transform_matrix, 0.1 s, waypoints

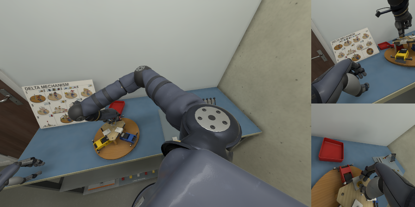R 516 -218 131, -1 0 -100, -10 -100 0, 13, tips 12 37 122, 24 66 125, 6 66 125, -10 41 63, -22 40 57. L 611 143 102, 0 -47 -88, -68 65 -34, 20, tips 15 -30 124, 21 -64 126, 4 -64 125, -12 -65 122, -27 -67 110. Base. Head -55 46. Camera 93 -67 661, 40 -57 -72, -82 -57 0
right matrix: 0.995 -0.096 -0.006 0.516 -0.096 -0.995 -0.002 -0.218 -0.005 0.003 -1.000 0.131; gripper: 0.013; thumb: 0.012 0.037 0.122; index: 0.024 0.066 0.125; middle: 0.006 0.066 0.125; ring: -0.010 0.041 0.063; little: -0.022 0.040 0.057
left matrix: -0.736 -0.677 -0.004 0.611 -0.597 0.652 -0.468 0.143 0.319 -0.342 -0.884 0.102; gripper: 0.020; thumb: 0.015 -0.030 0.124; index: 0.021 -0.064 0.126; middle: 0.004 -0.064 0.125; ring: -0.012 -0.065 0.122; little: -0.027 -0.067 0.110
base: 0.000 0.000 0.000
head: -0.968 0.798

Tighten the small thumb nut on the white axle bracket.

right matrix: 0.997 -0.081 -0.004 0.518 -0.081 -0.997 0.001 -0.216 -0.004 -0.001 -1.000 0.127; gripper: 0.031; thumb: 0.020 0.018 0.126; index: 0.024 0.067 0.125; middle: 0.006 0.065 0.125; ring: -0.010 0.041 0.065; little: -0.021 0.040 0.058
left matrix: -0.734 -0.679 -0.003 0.612 -0.598 0.649 -0.470 0.144 0.321 -0.343 -0.883 0.102; gripper: 0.019; middle: 0.004 -0.063 0.125; ring: -0.012 -0.066 0.122; little: -0.027 -0.068 0.110
base: 0.000 0.000 0.001
head: -0.960 0.799
